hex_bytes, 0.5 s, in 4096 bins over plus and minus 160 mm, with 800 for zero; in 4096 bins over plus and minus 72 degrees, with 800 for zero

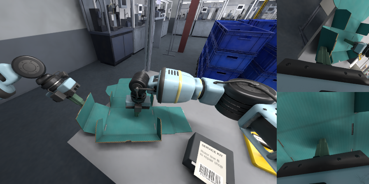R -9 419 296, -7 100 1, 100 7 2, 0. L -254 323 282, 47 88 1, 88 -47 2, 0. Base. Head 0 41. Camera 434, 0 66 75, 100 0 0

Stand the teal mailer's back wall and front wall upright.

800800800800800800FFF80790D7F6800800800FFF800800800800800
